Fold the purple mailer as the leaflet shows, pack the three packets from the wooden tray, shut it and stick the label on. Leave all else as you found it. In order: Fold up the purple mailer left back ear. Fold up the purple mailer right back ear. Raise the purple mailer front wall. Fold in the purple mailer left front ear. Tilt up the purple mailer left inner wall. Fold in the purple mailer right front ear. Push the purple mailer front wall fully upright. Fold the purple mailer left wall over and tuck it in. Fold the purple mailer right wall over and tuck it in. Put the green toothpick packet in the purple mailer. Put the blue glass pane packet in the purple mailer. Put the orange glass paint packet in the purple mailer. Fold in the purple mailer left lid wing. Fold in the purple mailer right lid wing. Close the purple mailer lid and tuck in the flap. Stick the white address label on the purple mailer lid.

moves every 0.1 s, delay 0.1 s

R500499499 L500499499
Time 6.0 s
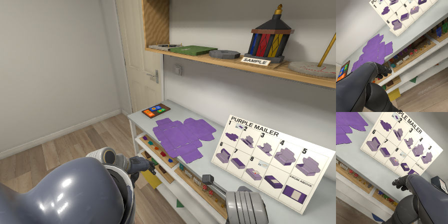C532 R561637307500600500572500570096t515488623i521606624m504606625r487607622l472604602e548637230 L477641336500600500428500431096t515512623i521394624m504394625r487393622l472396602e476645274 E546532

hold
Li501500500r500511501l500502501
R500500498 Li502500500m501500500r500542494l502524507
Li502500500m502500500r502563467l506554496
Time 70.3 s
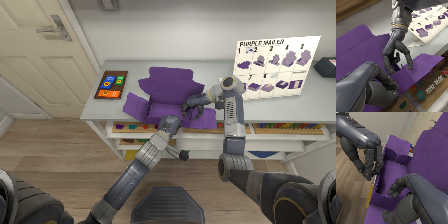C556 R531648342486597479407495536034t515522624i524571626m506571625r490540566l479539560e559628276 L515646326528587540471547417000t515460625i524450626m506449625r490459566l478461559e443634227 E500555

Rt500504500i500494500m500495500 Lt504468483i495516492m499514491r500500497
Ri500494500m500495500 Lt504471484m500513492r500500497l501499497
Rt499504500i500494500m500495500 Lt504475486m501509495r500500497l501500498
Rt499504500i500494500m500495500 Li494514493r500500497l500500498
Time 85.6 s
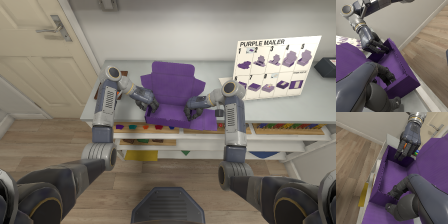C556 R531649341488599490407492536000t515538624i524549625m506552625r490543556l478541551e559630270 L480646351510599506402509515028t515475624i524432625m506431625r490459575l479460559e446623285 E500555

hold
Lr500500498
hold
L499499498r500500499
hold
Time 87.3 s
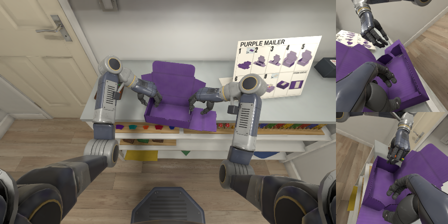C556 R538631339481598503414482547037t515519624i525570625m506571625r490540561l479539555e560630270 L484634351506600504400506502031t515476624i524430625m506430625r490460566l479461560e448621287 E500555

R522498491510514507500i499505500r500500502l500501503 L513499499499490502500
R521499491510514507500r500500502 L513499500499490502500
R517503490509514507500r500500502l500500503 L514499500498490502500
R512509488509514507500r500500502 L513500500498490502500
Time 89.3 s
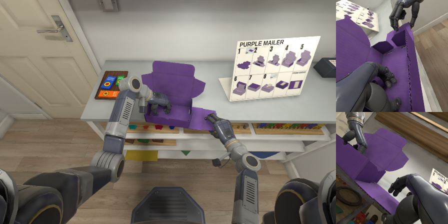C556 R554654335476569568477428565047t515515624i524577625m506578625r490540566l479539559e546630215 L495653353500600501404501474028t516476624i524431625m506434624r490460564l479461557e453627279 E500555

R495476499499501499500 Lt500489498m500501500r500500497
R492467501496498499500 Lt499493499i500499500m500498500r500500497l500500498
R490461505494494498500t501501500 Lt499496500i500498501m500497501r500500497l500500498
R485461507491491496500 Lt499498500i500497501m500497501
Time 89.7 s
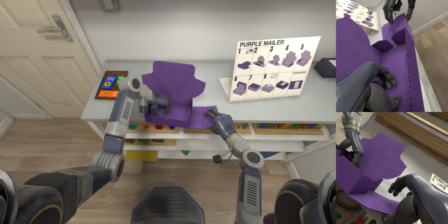C556 R551643335476572565475431568048t515515624i524577625m506578625r490540566l479539559e547630213 L495653353499600500404500473023t516473623i523435624m506435624r490460561l479460554e453627280 E500555

R481464508488491495500 Lt499499500m500497501r500499499
R477470509488492495500t500502500 Lt499499501i501496501l500500501
R476477509490493496500 Lt499500501r500499502l500500502
R485487506494495497500t500503500 Li501496501l500500503
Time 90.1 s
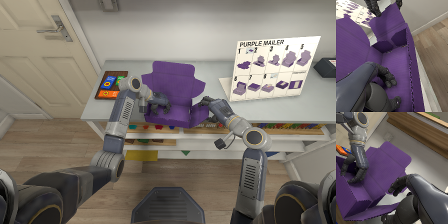C556 R542628337474583549461444573048t515515624i524577625m506578625r490540566l479539559e552634226 L495653353499600501404500474026t516475624i523435624m506432624r490459559l478460554e453627279 E500555

R495496502t501503500 Lr500500503l501501503
Li500497501m500499501
Lt499500501r500501502
Ll500500501
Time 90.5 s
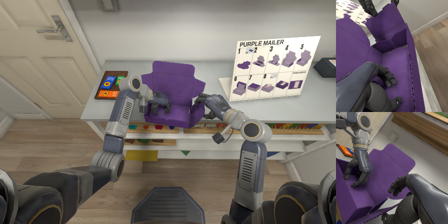C556 R540626338474585546457448574046t515516625i524577625m506578625r490540566l479539559e554636233 L495653353499600501404500474027t516476624i523434625m506432625r490459563l479461557e453627280 E500555

Lt499500500r500500501
R496499502499499500500 Lr500500501l500500501
R488496504497498499500 Lm500498500
R480494506495497497500
R474494507494496496500 Lr500500501
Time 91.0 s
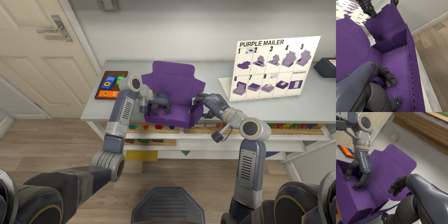C556 R537626338474586543456450574046t515516625i524577625m506578625r490540566l479539559e554636235 L495653353500600501404500474028t516476624i523434625m506432625r490460564l479461558e453627279 E500555

R473495507494497496500 L500513498499500500500t499499500m500499500
R477497506496498497500 Lt499497500m500501500r500500499
R492499502498499499500 Lt499496500i500498500l500500499
R514502498501501501500t501501499 Lt499494500i500499500m500501500r500500497l500500498
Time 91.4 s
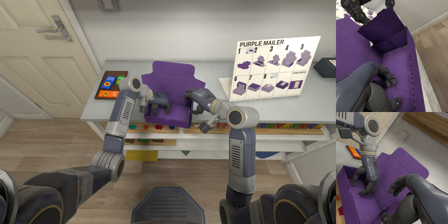C556 R527624341477591535450458576046t515516625i524577625m506578625r490540566l479539559e556636245 L495653353500600500404500473028t516476624i523434625m506431625r490460565l479461558e453627279 E500555

R531505494503502502500 Lr500500497l500500497
R541508491504502503500 Lm500502500
R544510491504502503500 Lm500501500r500499498l501499498
R544511492503500502500t500499501 Lt499496500i500499501l500499499
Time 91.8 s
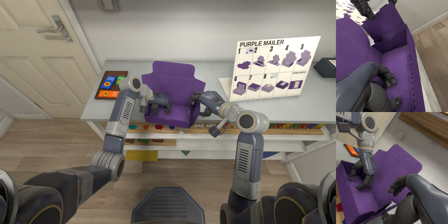C556 R538625338476589539453454575045t515517624i524577625m506578625r490540566l479539559e555636239 L495653353499600500404499473028t516476624i523433624m506432625r490460561l478461555e453627280 E500555

R537504495500496500500 Lt499497500m500499500
R525488500494492496500 Lt499498500i500498500r499500501l500500501
R523487500495488495500 Lt499498500
R531501495502486498500 Lt499499500m500499500r500500502l501501502
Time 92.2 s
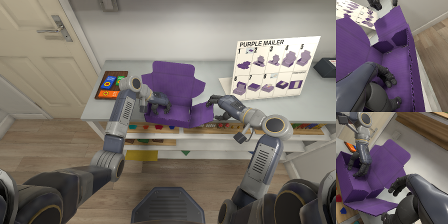C556 R553626336474589537448455573047t515516625i524577625m506578625r490540566l479539559e555636245 L495653353499600501404499473028t516476624i523434625m506432625r490459560l478460555e453627280 E500555

R533516493506487501500 Li500498501r500500502
R527526495507490502500 Lt498497500i500499501m500500501
R516532500505493501500 Lt499494499i500500501m500501500r500500499l500499499
R504533504 Lt499493499r500500497l500499498
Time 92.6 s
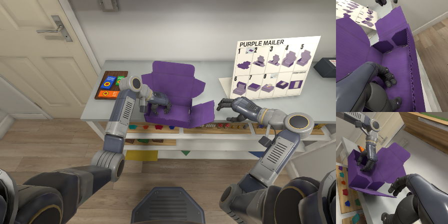C556 R566631333467587538436451559047t515516625i524578625m506578625r490540566l479539559e558636252 L495653353499600500404499473028t517476624i523434624m506432625r490459563l479461557e453627280 E500555

R498525505 Lt499494500
Lt499495500i500498500r500499498
R499502501 Lt499496500m500499500r500499500
L500513497t498498500r500500501l500500501
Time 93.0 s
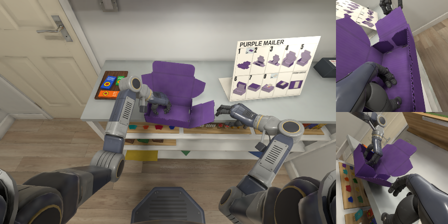C556 R567641335466586538434450556047t515516625i524578625m506578625r490540566l479539559e558636250 L495653353500600500404500473028t517476624i523433625m506433624r490459560l479460555e453627280 E500555

Li500498501r500501502
R494499502500499500500 Lt499499500m500499501r500501502l500501502
R486498504500497500500 Lt499498500
R480494505500494500500
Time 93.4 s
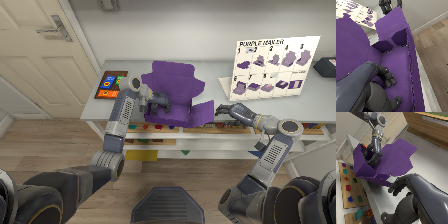C556 R566641335466586538434450556047t515516625i524578625m506578625r490540566l479539559e558636250 L495653353499600500404499473028t516476624i523434625m506432625r490459562l478460556e453627280 E500555

R478488506500491500500 Lm500499500
R475487508500489500500 Lt499498500r500500501
R475487509500488499500
R476486509500488499500i501501500 Ll501500501
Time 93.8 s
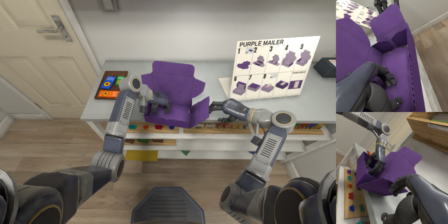C556 R557636337461586534428449547046t515516625i524577625m506578625r490540566l479539559e559635253 L495653353499600501404500473028t516476624i523434625m506432625r490460563l478461557e453627280 E500555

R475490508500489500500i500501500
R473494508500489501500 Lt499497500
R472496508500489500500
R473499509501489501500 Li501498500r500500499l500500499
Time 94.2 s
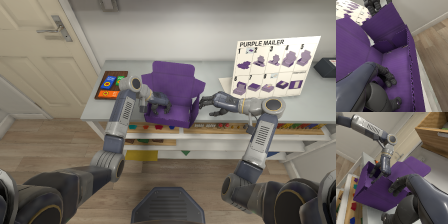C556 R546632341456586527421449534047t515516625i524578625m506577625r490540566l479539559e561634261 L495653353500600500404500473029t516476624i523434625m506431625r490460563l479461558e453627279 E500555

R474504509501489502500
R476510508501490503500
R479517506501491504500 Lt499495500i500500501m500501500r500499499l500499499
R484522505501492505500 Lt499493499m500502499r500499498l500499498
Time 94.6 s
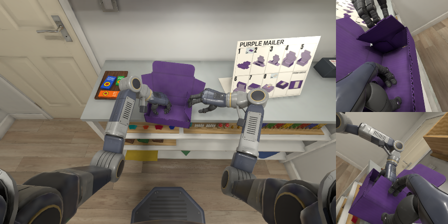C556 R534633344450584520418447519046t515516625i523576625m506578625r490540566l479539559e561632266 L495653353499600500404499473029t517476624i524433624m506431625r490460563l479461557e453627279 E500555

R488525504501494504500 Li500501500m500502500r500500497
R493520503501497503500i501502501 Lt499494499i500499500r500500497l500499498
R497510501 Lt499495499m500499500
R499503500 Lt499497500i500499500m500499500r500499500
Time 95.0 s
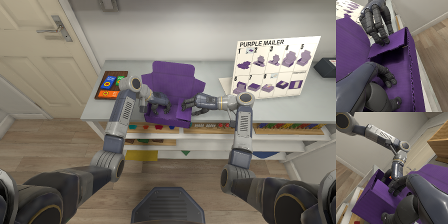C556 R529642346443581516420441511047t515516625i524578625m506578625r490540566l479539559e560632267 L495653353500600500404500473028t517476624i524433625m506433624r490459560l478460554e453627279 E500555

Ri500499500 Lr500500502l501501501
Lt499495500
R499501500500500498500 Lt499493499i500500501m500501500r499500500
R497502500499500492500i499499499 Lr499499498l500499499
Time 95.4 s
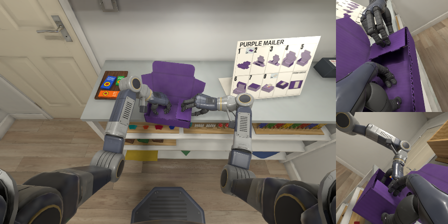C556 R529643346443581517420441511047t515516625i524578626m506578625r490540566l479539559e560632267 L495653353499600500404499473028t516476624i523433624m506432624r490459561l479460555e453627279 E500555

R496502500497500486500t499500499
R495502500496501483500 Lt499494499
R495502500497501483500 Lt499496500i500499500m500499500
R495503500498501483500 Lt499497500i500498500r500500501l500501501
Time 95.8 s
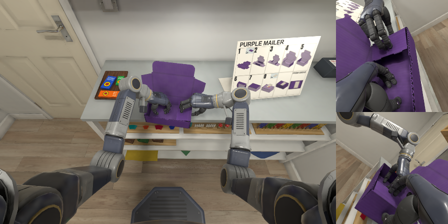C556 R528644346461591513410459513047t515516624i523577625m506578625r490540566l479539559e560632268 L495653353500600501404500473028t516476624i523433625m506433624r490458559l478459554e453627279 E500555

R496504500497502482500i501500500 Lt499498500r500501502l500501502
R496506500497502482500t500500501 Lm500499501r500501503
R496507501498501483500i501500501 Lt499496500i500499500
R496507501498501483500m500499500 Lt499494500i500500501m500501500r500500499l501500500
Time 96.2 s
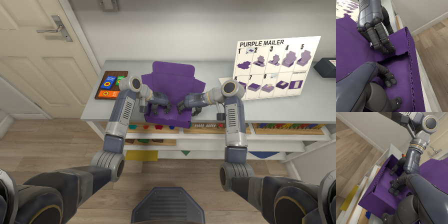C556 R527646345486599510403485517047t514516624i524577625m506578625r490540566l479539559e560631271 L495653353499600500404500473028t516476624i523433624m506432625r490459562l478460556e453627279 E500555

R497506501498501484500i500500501 Lr500499498l501500499
R498504501499501490500 Ll501499498
Lt499496499
Lt499497500i500499500m500499500
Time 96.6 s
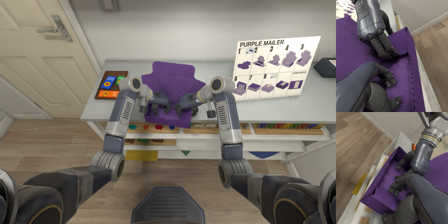C556 R526647346505600508402503518047t514516625i524578626m506578625r490540566l479539559e559629274 L496653353500600500404500473027t516475624i523433625m506433625r490458560l479459554e453627279 E500555

Lt499498500r500500501l500501501
Rt501505500i500498500 Lt499498500i500498500m500498500r500501502l500501502
R502500500 Lt499499500l500501502
R505500499500500501500t500501500 Lr500501502l500501502
R505500499500500502500t500506499i499494499m500496499r500500499l500500499 Lt499497500m500501500
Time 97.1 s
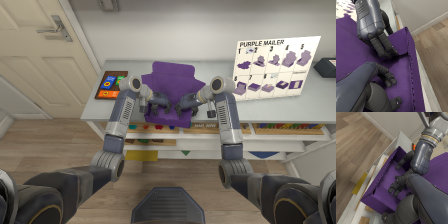C556 R527647346504600508402503518045t515518625i524578626m506578625r490540566l479539559e559629274 L495653353499600500404500473028t516476624i523433624m506431624r490459562l478460556e453627279 E500555

R505500499501500503500t500506499r500500498 Lt499494499i500501500m500502500r500499500l501500500
R505500500t501507499i499493499m500495499r500500497l500500498 Lt499492499m500503500r500499498l501499498
R505500500500499502500i500494499 Lr500500497
R504500500500499502500t500504499i500494499m500496499 Lt499493499m500501500r500500497l500499498
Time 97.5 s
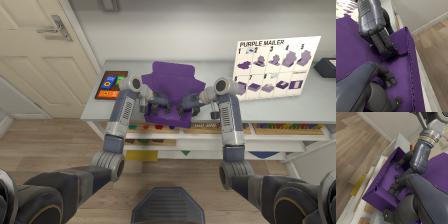C556 R529647345501600509402499518036t515524624i524575625m506574625r490540564l478539558e560630272 L495653353500600500404500473027t516475624i523433624m506433624r490459561l479460555e453627279 E500555

R505500500500500502500m500496500r500501499 Lt499495500m500499500r500499497l500499498
R505500499500500502500i499494500 Lt499496500i500500501
R505500499501500503500 Lt499497500m500498500r500500501l501500500
R505500500t500502500m500497499l501500499 Lt499498500i500499500l500501502
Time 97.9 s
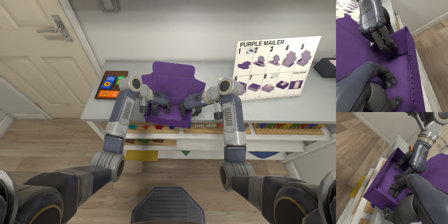C556 R530647345497600509402496517030t515527623i524573626m506572625r490541563l478539557e560630272 L496653353500600500404500473027t516475624i523433625m506433624r490458558l479459553e453627279 E500555

R505500500500500502500i500494499m500497499 Lt499498500i500498500r500501503
R504500500t500502500m500496499 Lt499499500m500499500r500501503l500501502
R503501500i500494499 Lt499498500l501500502
Rt500501500i499494499 Lt499496500i500500501m500501500r500500501l501500501
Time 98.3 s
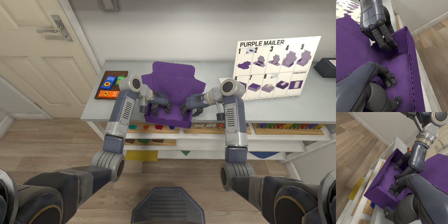C556 R531647345495599510402493517027t515529623i524572626m507571625r490541562l479539556e561631271 L496653353500600500404500473028t517475624i523433624m506432624r490459562l478460556e453627279 E500555

Rt500501500i499494499m500497500 Lt499494499i500501500m500502500r500499498l500500499
Rt500501500m500497500 Lt499492499r500500497l500500498
Rt500502500i500494499m500496500 Lt499493499r500500497l500500498
Rt500503500i500493499m500496499 Lt499495500r500499498l500499498
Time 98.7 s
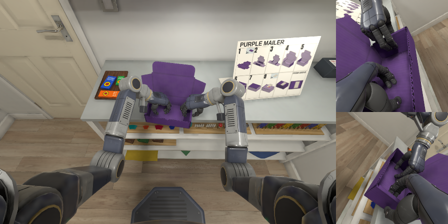C556 R531647345495599510402493517025t516530623i524570626m507570625r490541562l479539556e561631271 L496653353500600500404500473027t517475624i524433624m506433624r490459560l479460555e453627279 E500555

Rt500504499m499495498r500500499 Lt499496500i500500501m500499500
Rt500505499i499492499m499494499 Lt499497500
Rt500506498i499492498m500494498l500501499 Lt499498500m500498500r500500501l501500501
Rt500506499i499492498m500494499 Li500499500r500501502l501501502
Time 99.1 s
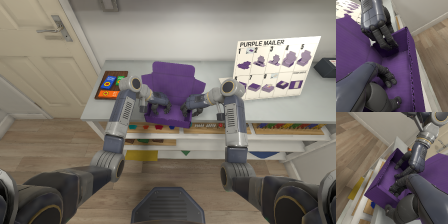C556 R531647344495599510402493517017t516534622i524567626m506567625r490541562l479539556e561631271 L496653353500600500404500473027t517476624i523433625m506433624r490458559l478459553e453627279 E500555

Rt501507498i499492498m500494498r500500499 Lt499498500i500498500r500501503
R501500500502500498500t500504499i499495499m500496499 Lt499499500l500501502
R498503500505501493500t500500499i500499500m500499500r500500501 L500515497t499497500
R495505500508503488500t500498500i500501500m500502500r500500501 L500516497t499494499i500501500m500502500
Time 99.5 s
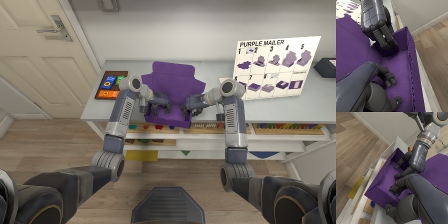C556 R531647345497599512402495517016t516535622i524566625m506566625r490541561l479540555e561631270 L496653353500600500404500473028t517476624i523433624m506431624r490459562l479461556e453627279 E500555

R494506500509503487500t500497500i500503500m500503500 Lt499492499m500503500r499499498l500499498
R493507500509502487500 Lt499491499i500502500r500500497
R493507500509502487500 Lr500500497l501499498
R494506501508502489500 Lt499493500i500501501r500499497l500499498
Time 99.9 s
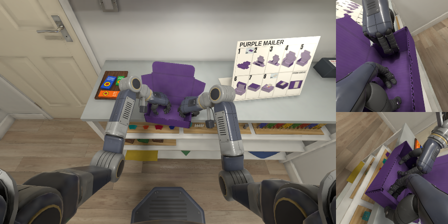C556 R529649345517595525403512522025t515529623i524570626m506568625r490541562l479540556e559633266 L495653353500600501404500473027t516475624i523433624m506434624r490459560l478460554e453627280 E500555

R496504501504501494500t501504499 Lt499495500i500500501m500499500
R498502501t501506499 Lt499496500m500498500r500499500
Rt501507499 Lt499497500i500499500r500500502l501501501
R499502501500500500500t501508498i500499500 Lt499498500i500498500m500498500r500501503l501501502
